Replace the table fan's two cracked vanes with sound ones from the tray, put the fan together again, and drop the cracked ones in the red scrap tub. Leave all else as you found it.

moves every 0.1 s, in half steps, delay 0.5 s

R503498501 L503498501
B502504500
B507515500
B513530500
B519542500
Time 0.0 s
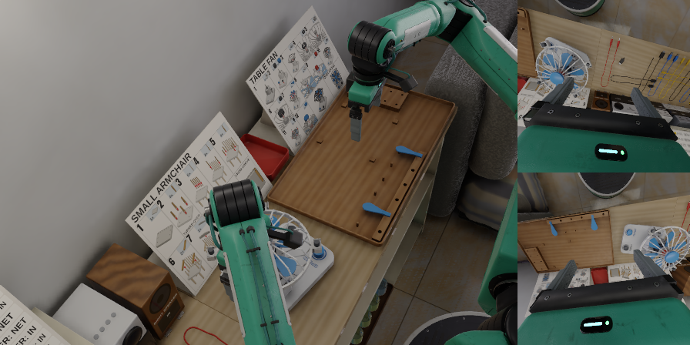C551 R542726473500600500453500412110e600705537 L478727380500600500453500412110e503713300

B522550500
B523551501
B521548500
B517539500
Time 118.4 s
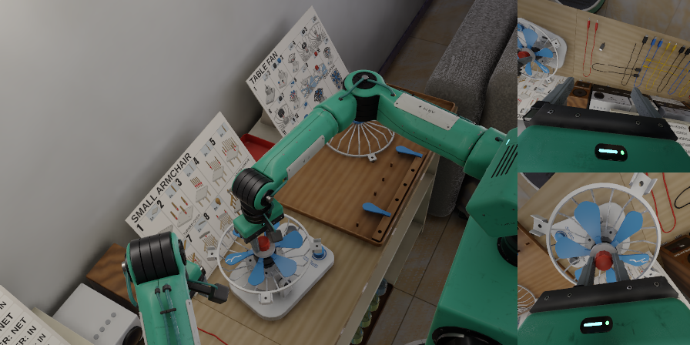C551 R478782430500600500433499426033e544727496 L449727357500600500453500412110e474712277

R503494501500410500500
R503496501500426500500
R503496501500446500500
R503496501500470500500
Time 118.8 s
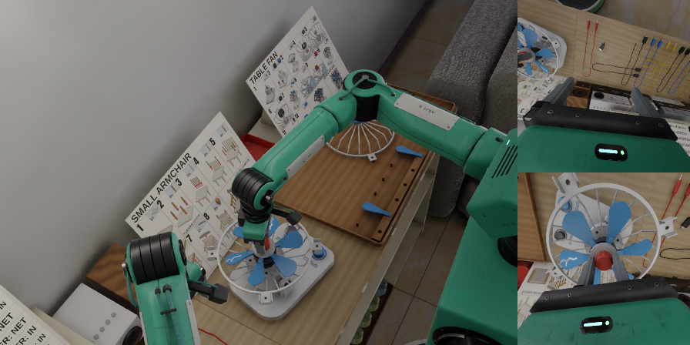C551 R478782430500600499496499400033e544727496 L449727357500600500453500412110e474712277

hold
hold
R503498501
R503500501500500500514
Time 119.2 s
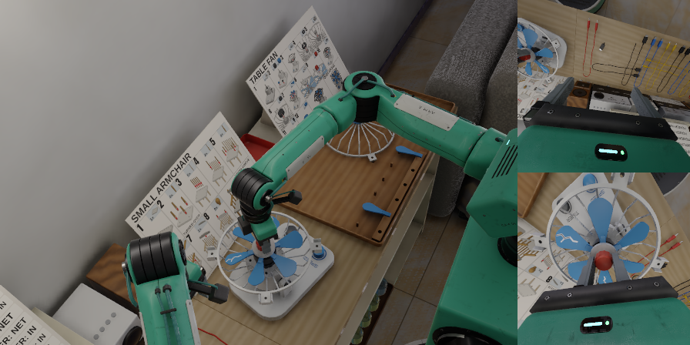C551 R478782430500600500548499412033e544728496 L449727357500600500453500412110e474712277

R503500501500500500511
hold
hold
hold
hold
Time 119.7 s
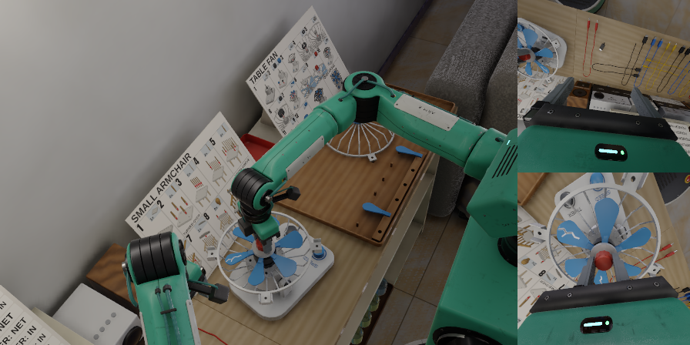C551 R478782430500600500552500415041e544728496 L449727357500600500453500412110e474712277

R504498500500502500500
R504498500500514500500
R503498501501528502500
R503498501501548502500
R503498501500566500500
R503498501498584501500
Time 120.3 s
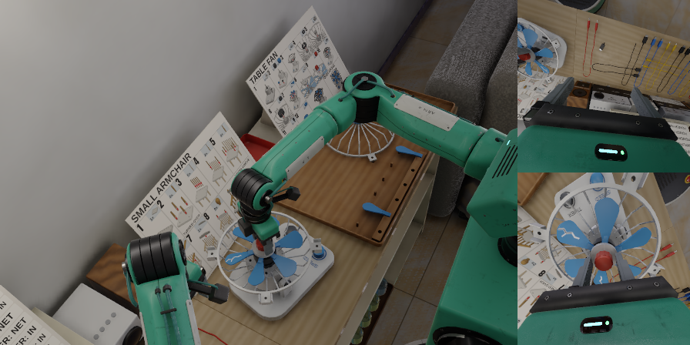C551 R478782430501600500552499415044e544728496 L449727357500600500453500412110e474712277

R503498501498598501500
R503498501500604500500
R503498501500604500500e499492498
R503498501500604500500
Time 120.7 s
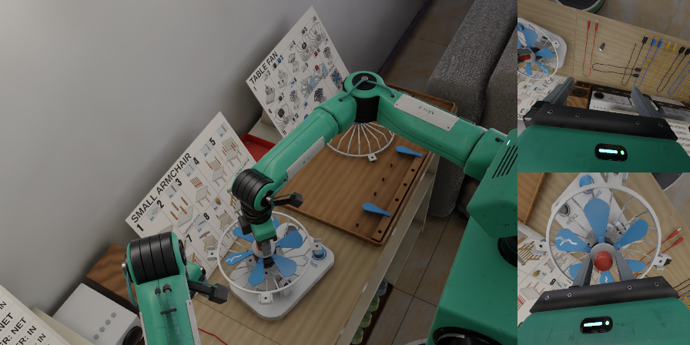C551 R478782430500600500521500402044e544728496 L449727357500600500453500412110e474712277

R503498501500604500500
R503498501500604500500
R503496501500604500500
R503496501500604500500
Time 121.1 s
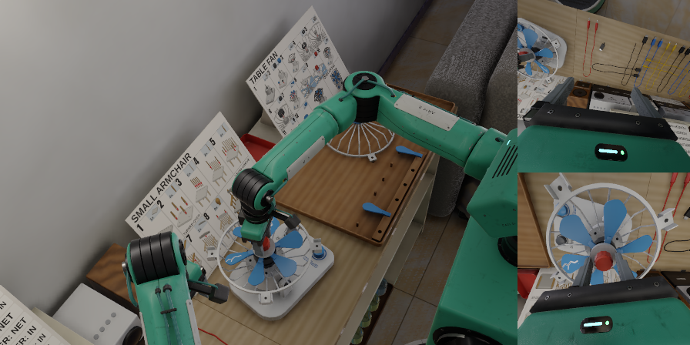C551 R478782430500600500450500413044e544727496 L449727357500600500453500412110e474712277

R503498501501604502500
R503498501501604502500
R503498501500604500500
R503498501498604501500
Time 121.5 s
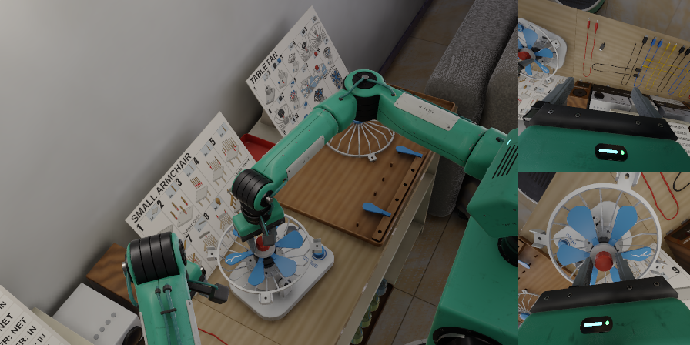C551 R478782430500600500404500472044e544726496 L449727357500600500453500412110e474712277

R503498501500604500500
R504498502500604500500
R503498501500604500500
R503498501501604502500e499492498
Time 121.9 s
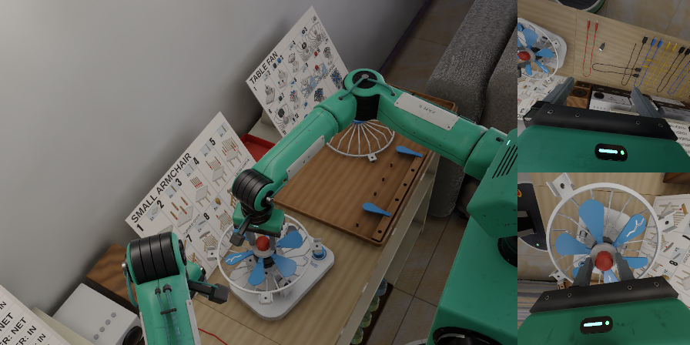C551 R478782430500600500412500547044e544726496 L449727357500600500453500412110e474712277

R503498501501604502500
R504498500500604500500
R504500500500604500500
R503498501500604500500
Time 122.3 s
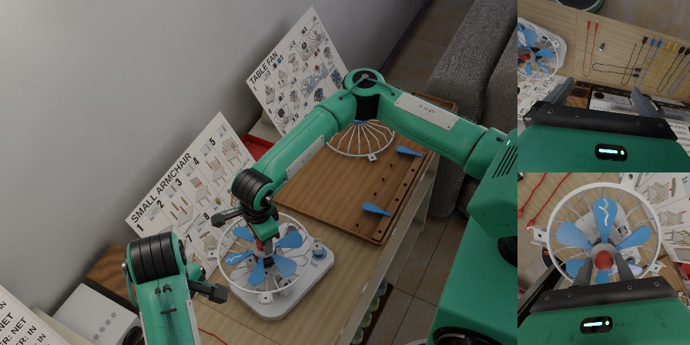C551 R478782430500600500469500595044e544725496 L449727357500600500453500412110e474712277

R503498501500604500500
R503498501500604500500
R503498501500606500500
R503498501500604500500e499490498
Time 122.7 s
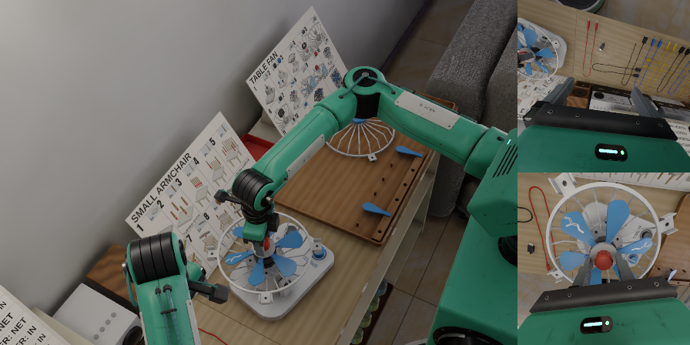C551 R478782430500600500534500594044e544724496 L449727357500600500453500412110e474712277

R503498501500602500500 Le496504505
R503498501500592500500
R503500501500578500500
R501498502500558500500
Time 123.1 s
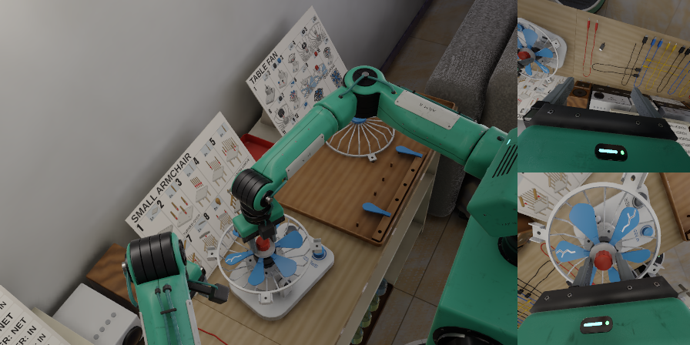C551 R478782430501600500594499535044e544723496 L449727357500600500453500412110e474712277

R503498501500538500500
R504498500500520500500
hold
R503498501
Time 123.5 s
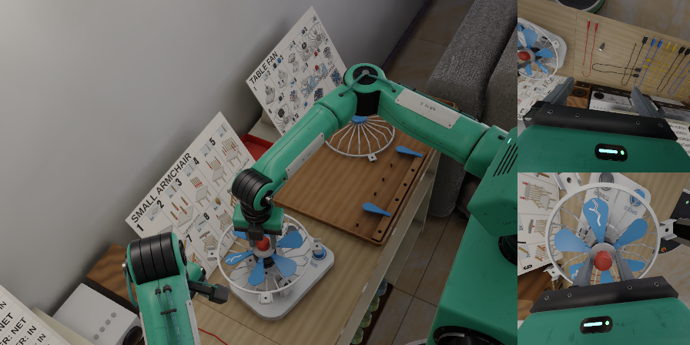C551 R478782430501600500595499469044e544721495 L449728357500600500453500412110e474713277

R503498501500500500460
R503498501500500500460
R504498500500500500466
hold
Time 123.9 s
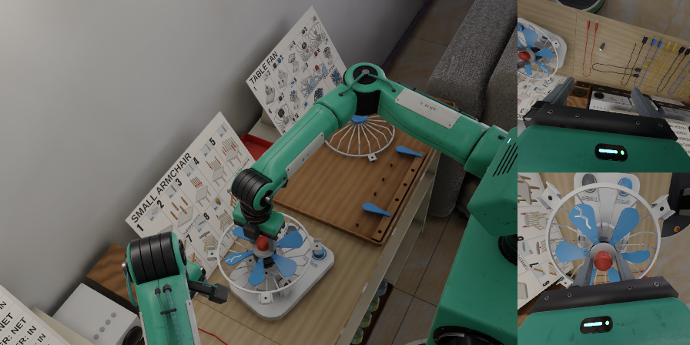C551 R478782430501600500588499452044e544721495 L449727357500600500453500412110e474712277

hold
hold
hold
hold
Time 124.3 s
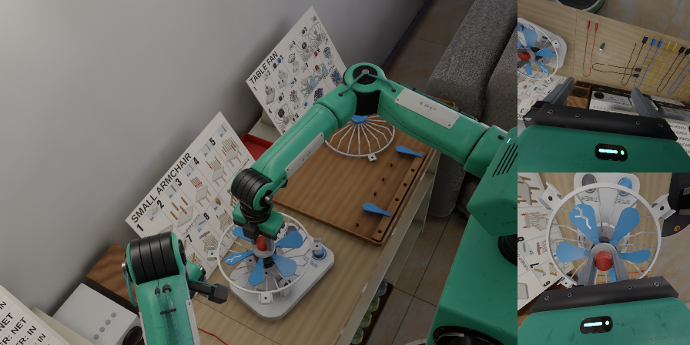C551 R478782430501600500588499452033e544721495 L449727357500600500453500412110e474712277

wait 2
R504496500500492500500
R504494500500482500500
R504492500500472500500
R504492500500464500500
R504490500500458500500
R504490500500452500500
R504490500498434501500
R504490500498416501500
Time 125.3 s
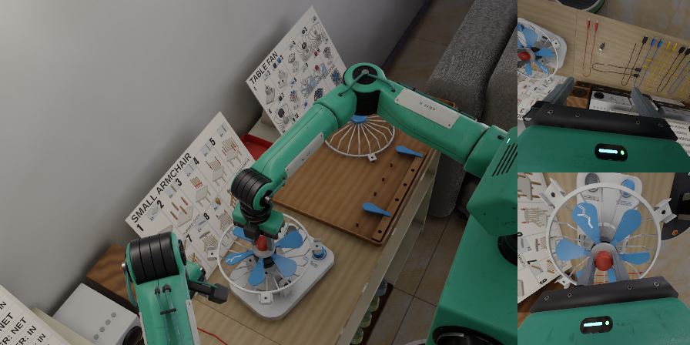C551 R478782430501600500591499459033e544721495 L449728357500600500453500412110e474712277

R504490500500406500500
R504490500500404500500
R504490500500404500500
R504490500500404500500
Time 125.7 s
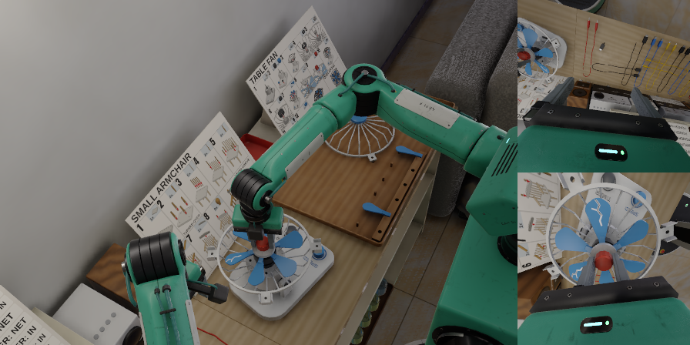C551 R478782430501600500600499498033e544722496 L449728357500600500453500412110e474712277

R504492500500404500500
R504492500500404500500
R504492500500404500500
R504492500500404500500
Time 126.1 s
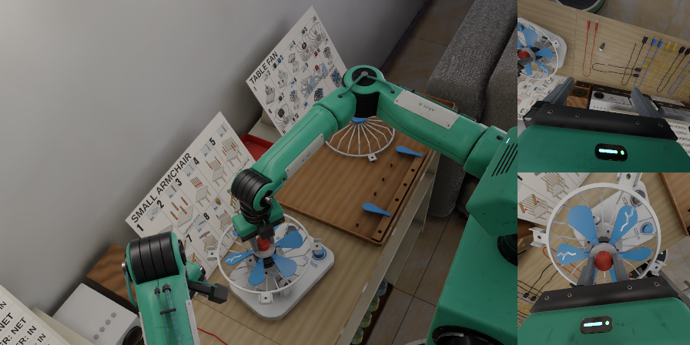C551 R478782430501600500579499561033e544723496 L449727357500600500453500412110e474712277

R504492500500404500500
R503492501500404500500
R503492501500402500500
R503492501500404500500
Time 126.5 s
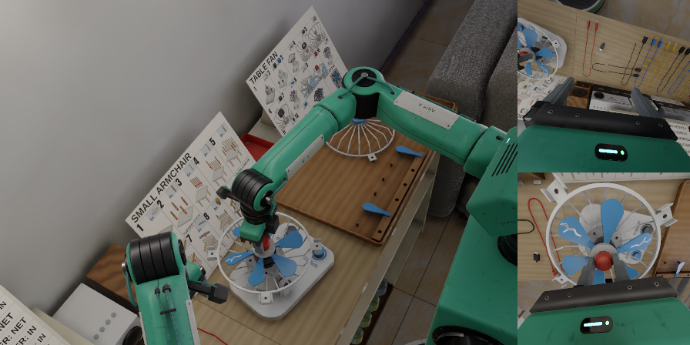C551 R478782430500600501521499598033e544724496 L449727357500600500453500412110e474712277

R503492501500404500500
R503492501500404500500
R503492501500406500500
R503492501500406500500
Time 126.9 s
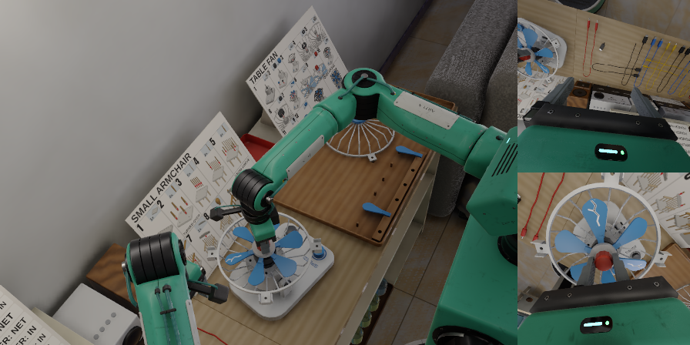C551 R478782430500600501453499588033e544725496 L449727357500600500453500412110e474712277

R503492501500404500500
R503492501500404500500
R503492501500406500500
R503492501500406500500
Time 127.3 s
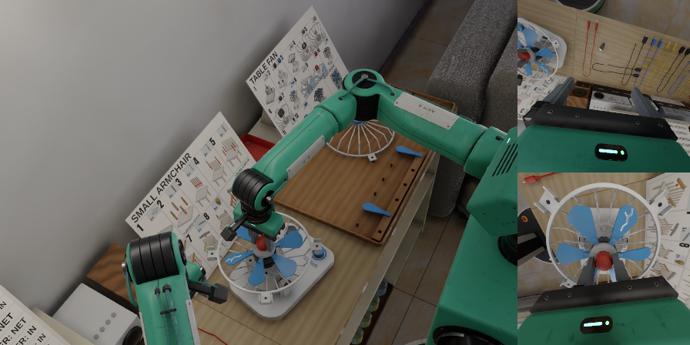C551 R478782430499600500411499545033e544726496 L449727357500600500453500412110e474712277

R504492500500406500500
R504492500500406500500e499494498
R504492500500404500500
R504492500500404500500
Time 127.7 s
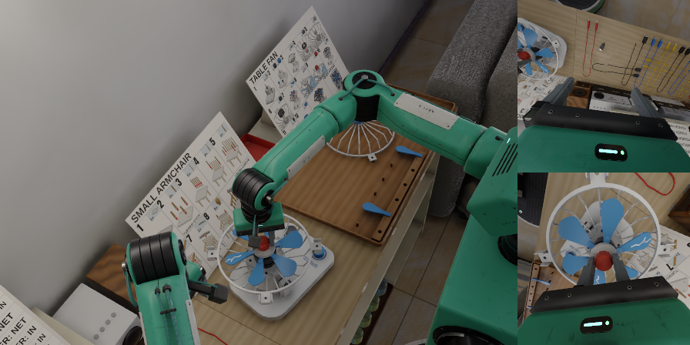C551 R478782430499600500405499469033e544727496 L449727357500600500453500412110e474712277

R503492501500406500500
R503492501500406500500
R503492501500406500500
R503492501500408500500
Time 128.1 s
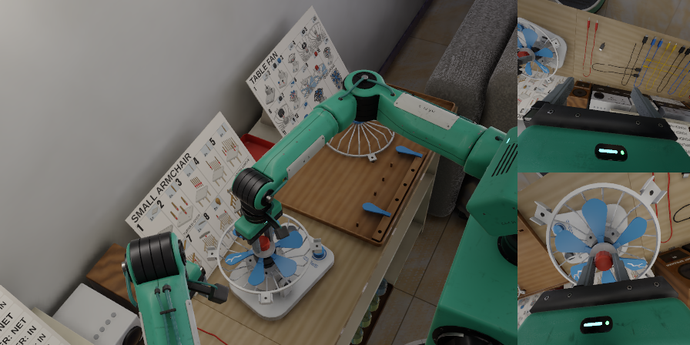C551 R478782430500600499446499416033e544727496 L449728357500600500453500412110e474713277

R503492501501424502500
R503492501501446502500
R503492501500472500500
hold
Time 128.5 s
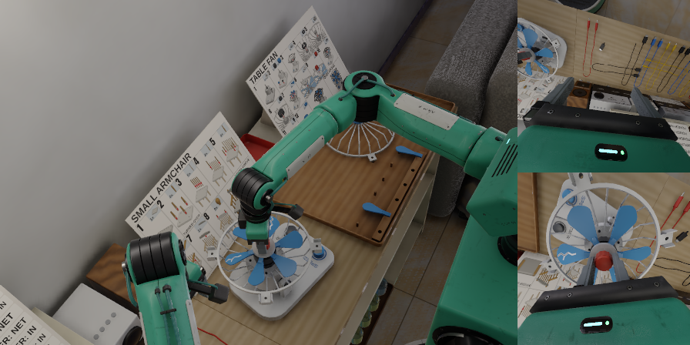C551 R478782430500600499513499401033e544728496 L449727357500600500453500412110e474713277

hold
R503496501
R504498500500500500514
R504498500500500500511
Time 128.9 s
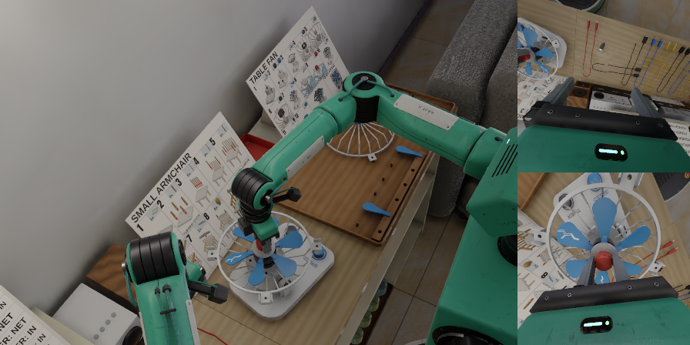C551 R478782430500600499552499414033e544728496 L449727357500600500453500412110e474713277

hold
hold
hold
hold
R503498501500502500500
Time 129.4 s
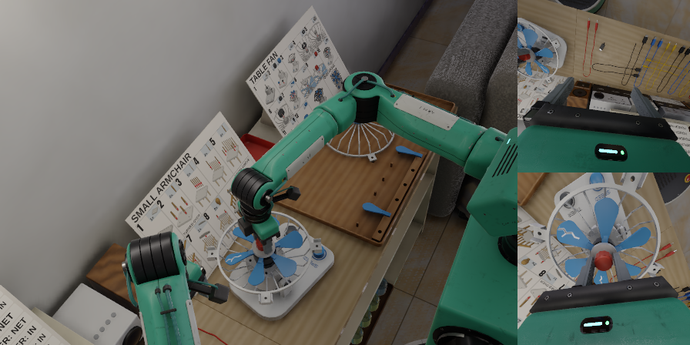C551 R478782430500600499552499415044e544728496 L449727357500600500453500412110e474713277

R503498501500514500500
R503498501501528502500
R503498501501548502500
R504498502500566500500
R504498502500584500500
R503498501500596500500
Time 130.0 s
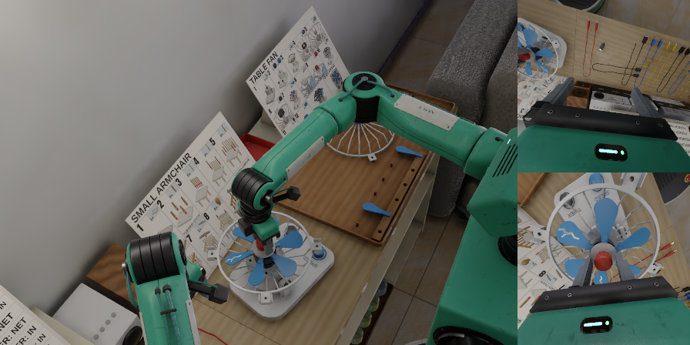C551 R478782430501600500548499413044e544728496 L449727357500600500453500412110e474713277

R503498501500602500500e499494498
R503498501500604500500
R503498501500604500500
R503498501500604500500
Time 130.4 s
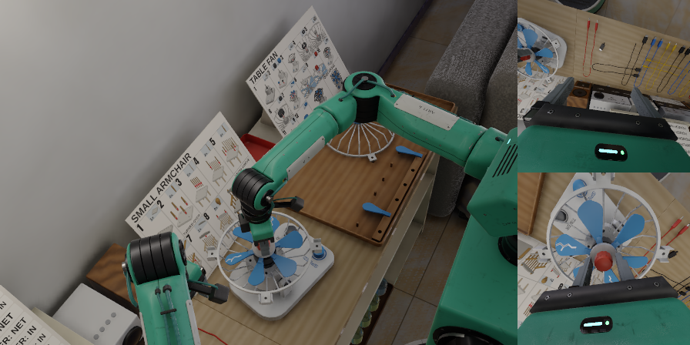C551 R478782430500600500513500401044e544728496 L449727357500600500453500412110e474713277

R503498501499604503500
R503498501501606502500
R503498501500606500500
R503498501500604500500
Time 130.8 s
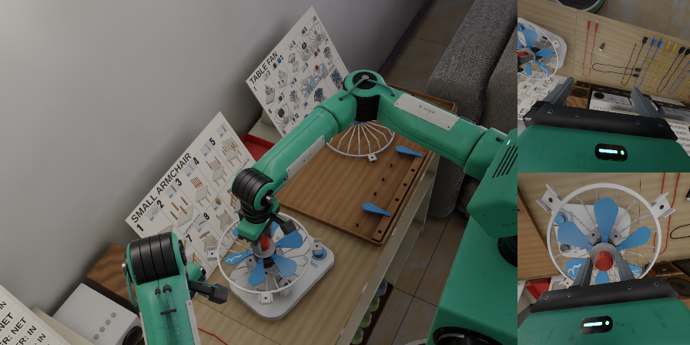C551 R478782430500600500434500424044e544727496 L449727357500600500453500412110e474713277

R503498501498604501500
R503498501500602500500
R503498501500604500500
R503498501500606500500
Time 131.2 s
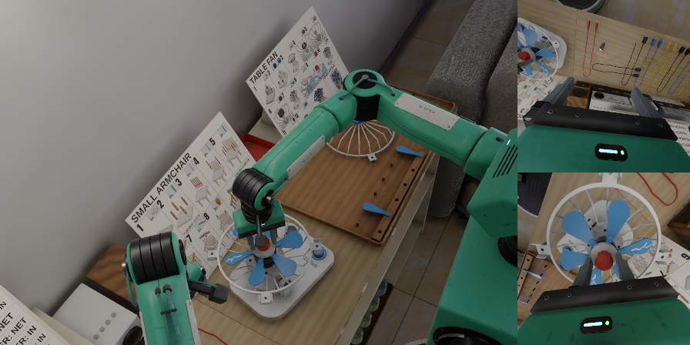C551 R478782430500600500400500491044e544726496 L449727357500600500453500412110e474713277

R503498501501604502500e499492498
R503498501501604502500
R503498501500604500500
R503498501500604500500
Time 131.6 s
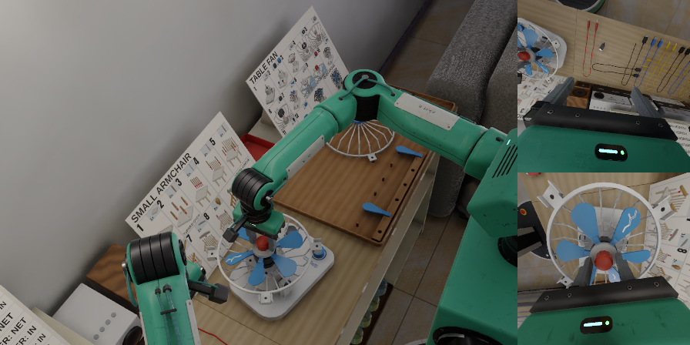C551 R478782430500600500422500562044e544726496 L449727357500600500453500412110e474713277

R503498501500604500500
R503498498500604500500
R504498500500604500500
R503498501500604500500
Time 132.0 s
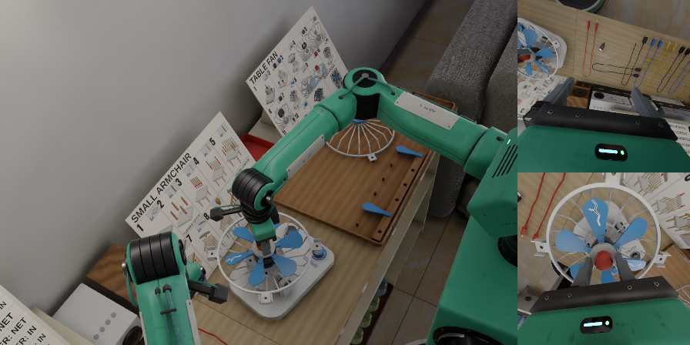C551 R478782430500600500488500599044e544725496 L449727357500600500453500412110e474713277

R503498501500604500500
R503498501500604500500
R503498501500604500500e499490498
R503498501500602500500
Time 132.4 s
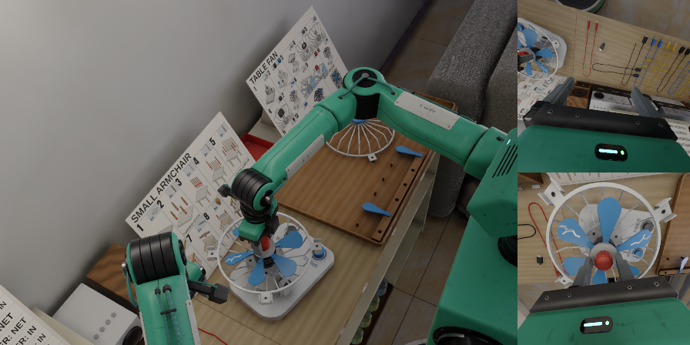C551 R478782430501600500560499580044e544724496 L449727357500600500453500412110e474713277

R503498501501592502500
R503498501500578500500
R503498501500558500500
R503498501500540500500
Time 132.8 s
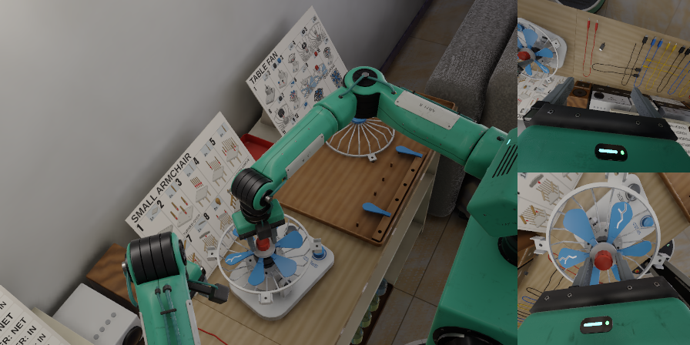C551 R478782430501600500599499516044e544723496 L449727357500600500453500412110e474713277

R503498501500520500500
hold
hold
R503498501500500500460
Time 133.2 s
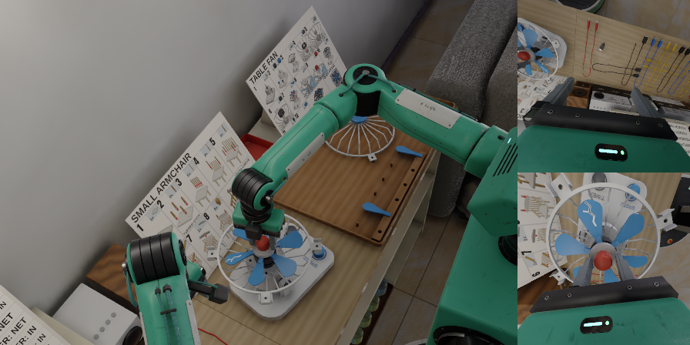C551 R478782430500600500593499464044e544722496 L449727357500600500453500412110e474712277

R503498501500500500460
R504498500500500500467
hold
hold
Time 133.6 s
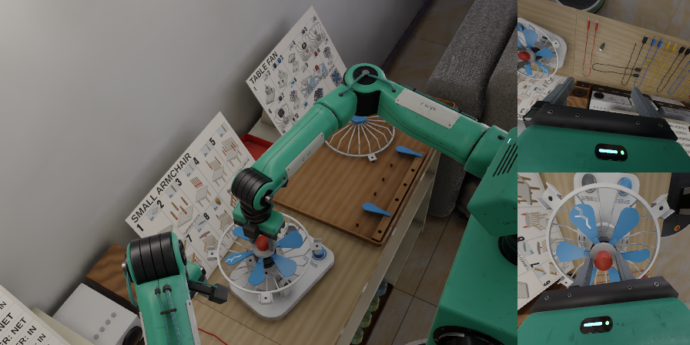C551 R478782430500600500588499452044e544722496 L449727357500600500453500412110e474712277

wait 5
R504496500500492500500
R503496501500482500500
R503494501500472500500
R503492501500464500500
R503492501500460500500
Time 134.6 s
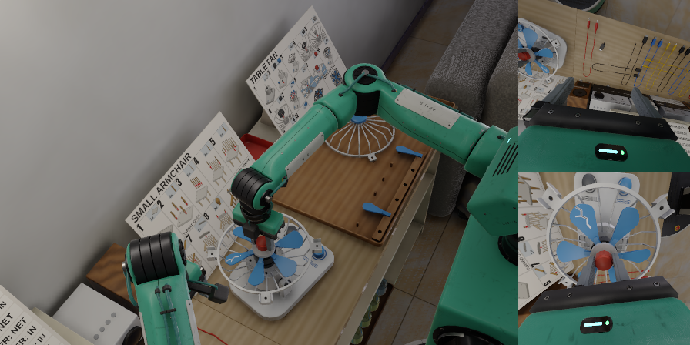C551 R478782430500600500588499452033e544722496 L449727357500600500453500412110e474712277

R503492501500454500500
R504492500500434500500
R504492500500416500500
R503492501500408500500
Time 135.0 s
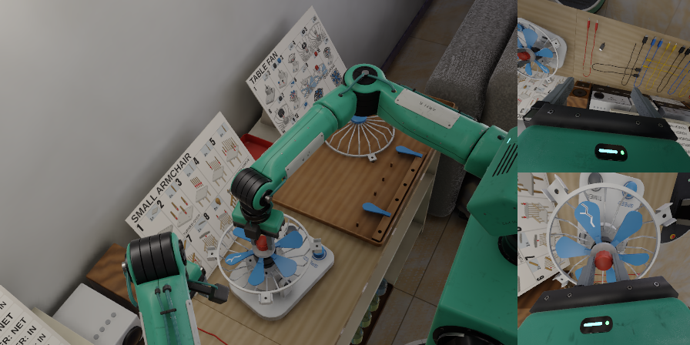C551 R478782430501600500595499469033e544722496 L449727357500600500453500412110e474712277

R503492501500406500500
R503492501500404500500
R503492501500404500500
R503492501500406500500
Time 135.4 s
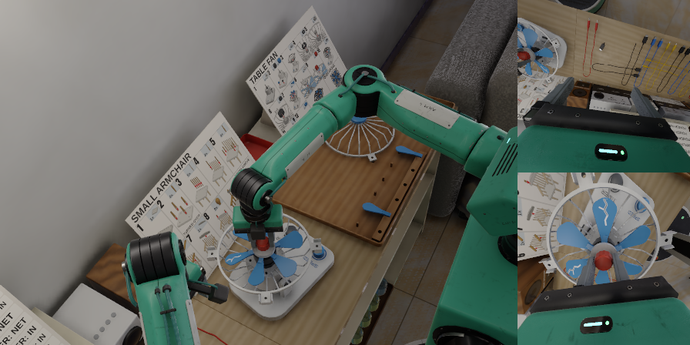C551 R478782430501600500599499515033e544723496 L449727357500600500453500412110e474712277

R503492501500406500500
R503492501500406500500
R503492501500406500500
R503492501500404500500
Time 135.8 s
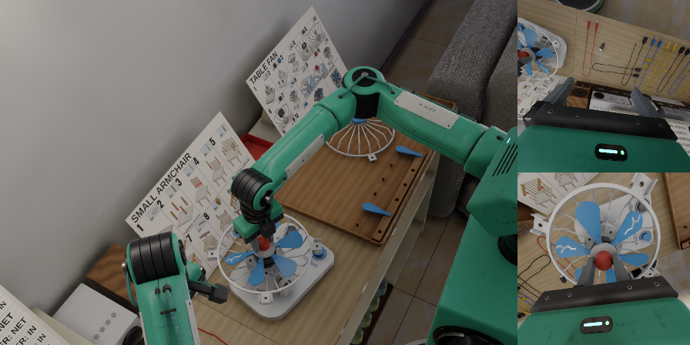C551 R478782430501600501566499575033e544724496 L449727357500600500453500412110e474712277

R503492501500404500500
R503492501500404500500
R503494501500406500500
R503494501500406500500
